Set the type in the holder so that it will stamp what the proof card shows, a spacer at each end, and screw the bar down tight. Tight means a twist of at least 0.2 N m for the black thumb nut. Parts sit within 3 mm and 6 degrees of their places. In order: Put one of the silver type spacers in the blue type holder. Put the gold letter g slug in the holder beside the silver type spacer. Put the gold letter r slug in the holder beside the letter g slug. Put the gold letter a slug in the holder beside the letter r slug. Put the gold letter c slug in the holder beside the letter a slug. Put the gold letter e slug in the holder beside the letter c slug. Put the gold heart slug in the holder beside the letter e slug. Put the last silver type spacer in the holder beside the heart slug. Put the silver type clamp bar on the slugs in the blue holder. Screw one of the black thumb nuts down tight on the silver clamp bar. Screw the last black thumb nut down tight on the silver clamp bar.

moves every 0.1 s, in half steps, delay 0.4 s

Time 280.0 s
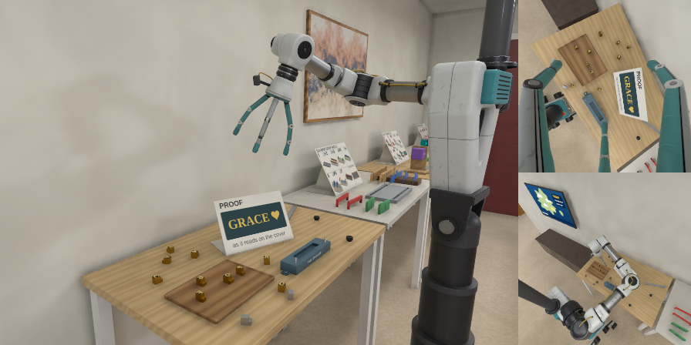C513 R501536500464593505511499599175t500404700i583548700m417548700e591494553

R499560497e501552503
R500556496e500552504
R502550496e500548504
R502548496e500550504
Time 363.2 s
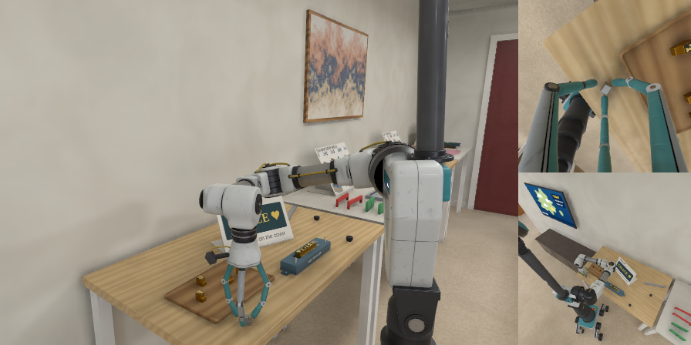C513 R492633434500600500512500599032t500478699i520511699m481511700e511568520

Rt500503501i502502501m498502501
Rt500501499i498500499m502499499
Rt500504498i492496497m508496497
Rt500506498i489494497m512494497
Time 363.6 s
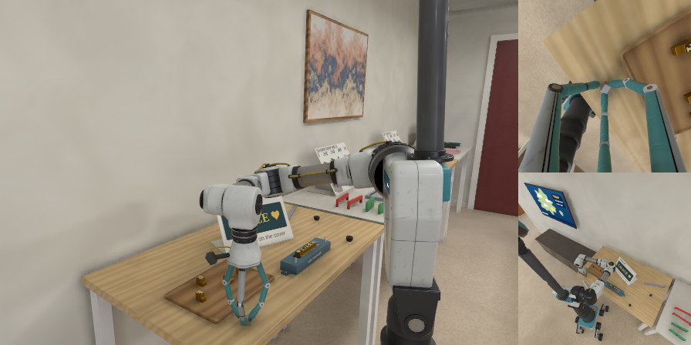C513 R492633434500600500512500599021t500483699i516508699m486508699e511569520

hold
hold
Ri489496497
hold
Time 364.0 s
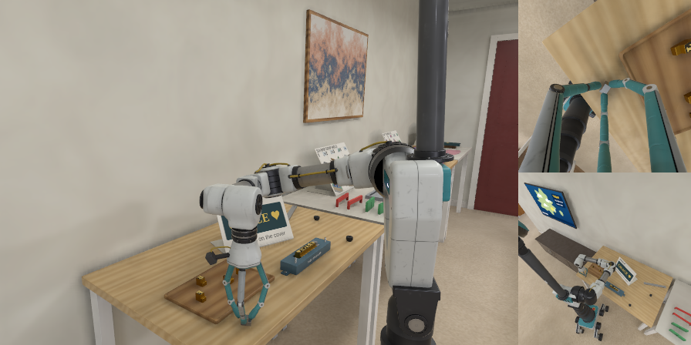C513 R492633434500600500512500599017t500487698i515507699m487506699e511569520

Rm510497496
Ri490497497
hold
Rm510497497
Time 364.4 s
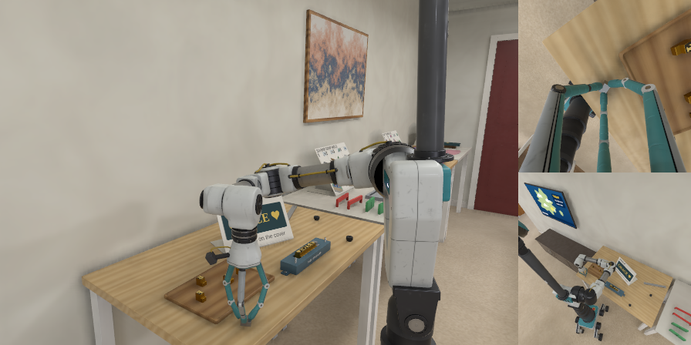C513 R492633434500600500512500599015t500489698i515506699m487505700e511569520

hold
R502480499
R502450499
R510420517498504507500i489497497
R528406544495510516500
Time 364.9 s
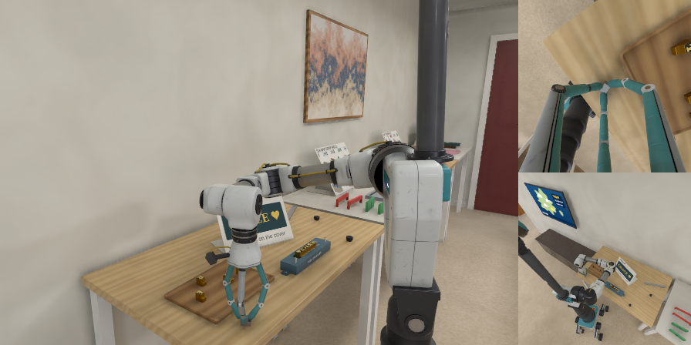C513 R492633434500600500512500599015t500489698i515506699m487505699e511569520

R549416578490516527500
R565440606489520536500
R572466623492524533500e617476643
R573484628496526525500e628480631
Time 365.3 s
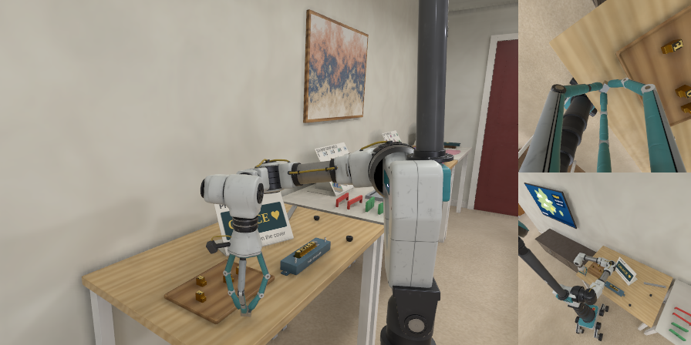C513 R493625435498600499513501599015t500489698i514506699m487505699e511565521

R570492627502528509500i489498497
R566496625504530489500
R565496626505530476500
R565496627504530469500
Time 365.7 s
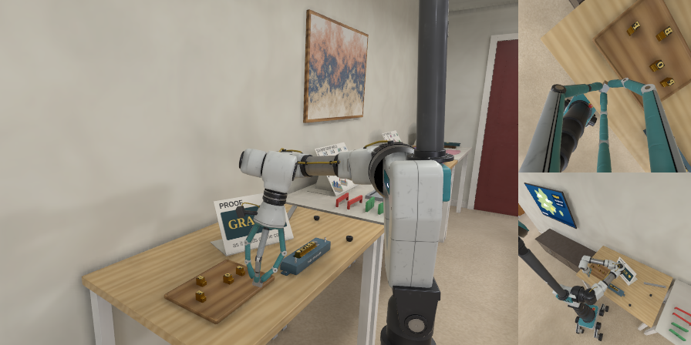C513 R502615453479598495523510597015t500489698i514506699m487505699e524560540

R564498629503528470500i490497497
R564498629501528474500m511498497
R565502626500526480500
R564508622499522486500
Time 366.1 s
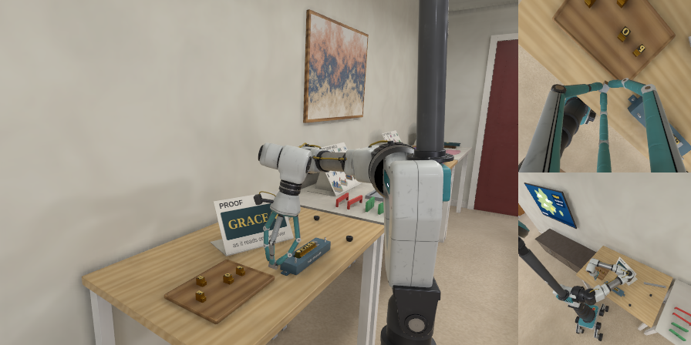C513 R513615475482598499540508591015t500489698i514506699m487505699e545557558

R556520605498518491500
R543534580499514496500
R527536550500508497500
R512526523
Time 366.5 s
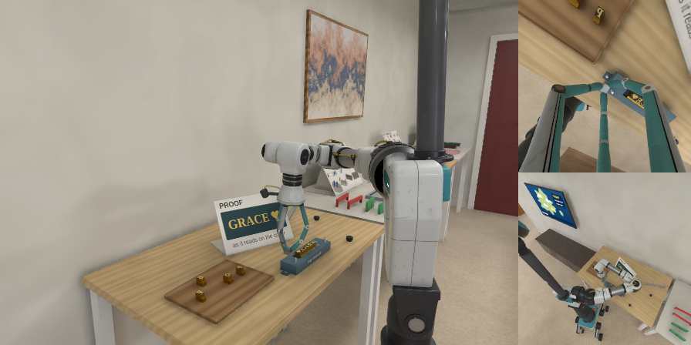C513 R525616497497600501554501584015t500489698i514506699m487505699e572554569

R505510506
hold
hold
R502500496500504500500
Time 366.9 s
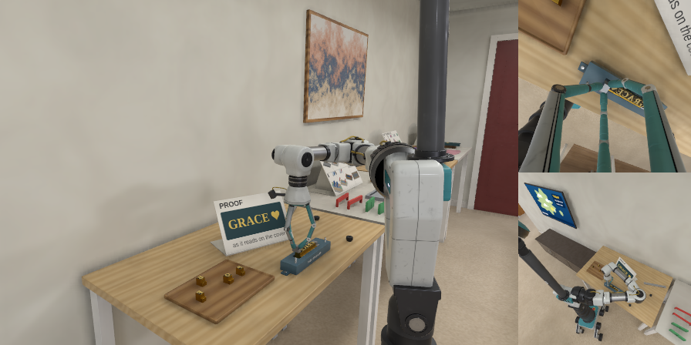C513 R532621511500600500560500580015t500489698i514506699m487505699e595551571

R501502494
R501510494500504500500
R501516494
R502518496
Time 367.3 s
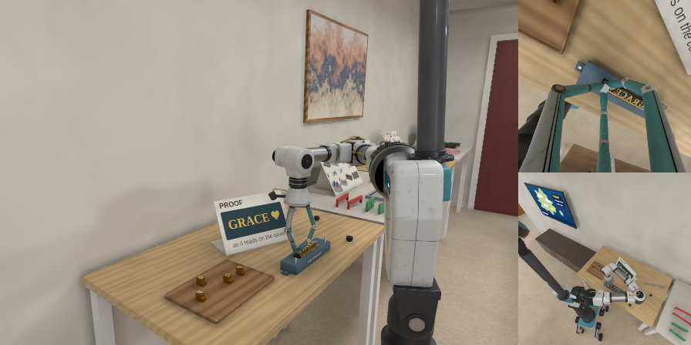C513 R532622511500600500561500580015t500489698i514506699m487505699e596551571

R502514496
R503508498t500502500
R500506497m511498497
R500510497i489497496
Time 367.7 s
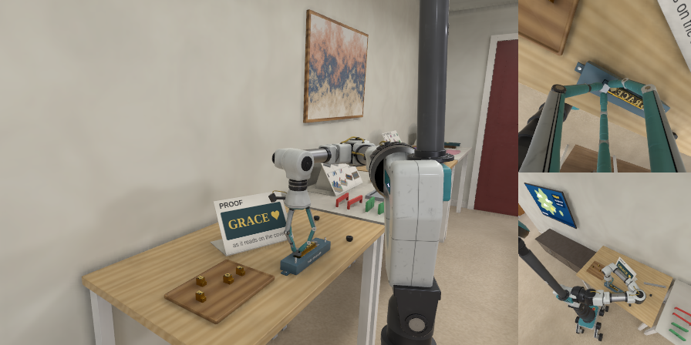C513 R532624511500600500562500578015t500489698i514506699m487505699e596552571

R500516497t500502499
hold
hold
hold
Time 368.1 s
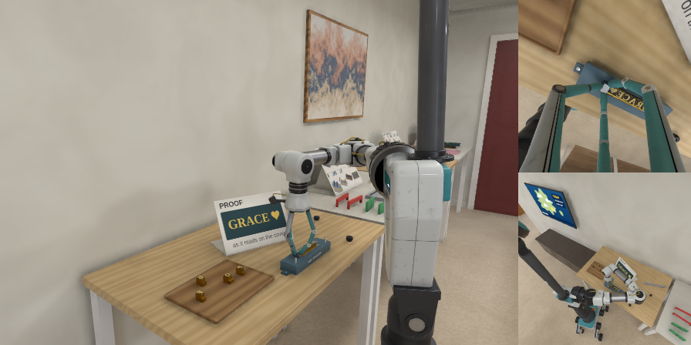C513 R532626511500600500562500578015t500489699i514506699m487506699e596552571

hold
Rt500501500i494499499m506499499
Rt500501500i500500501m500500501
R500496497t500499500i501500500m499500500
R500494497t500498500i501501499m499501499
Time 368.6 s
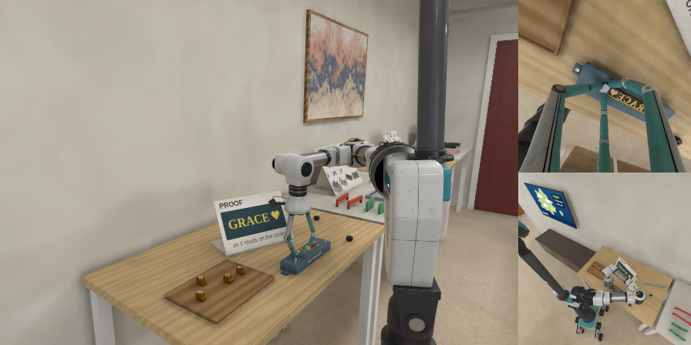C513 R532628511500600500562500578014t500489698i514506699m487506699e596553571

R500490497t500497500i501501499m498501499
R500486497t500497500i502502500m498502500
R502476496t500491500i506504500m494504500
R503472498t500491501i504504500m495504500
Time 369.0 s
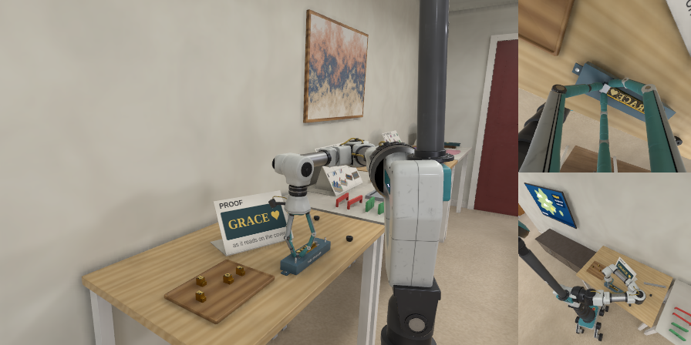C513 R532628511500600500562500578017t500489698i516507700m486506700e596553571

R502476496
Rm499502500
Rt500499500
hold
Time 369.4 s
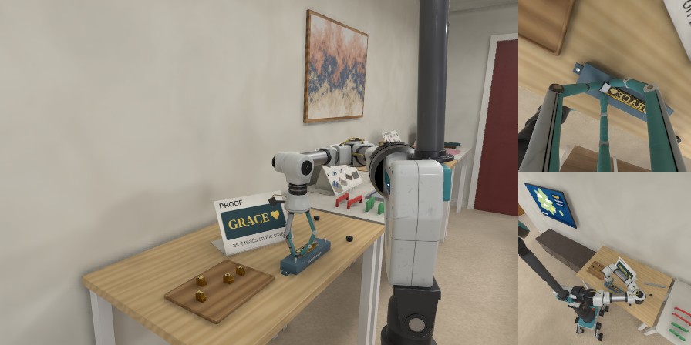C513 R532626511500600500562500578025t500483698i519509699m483508700e596552571

Rt500499500
hold
R508484507500502500500t500495500i504503500m496502500
R518462521500506500500
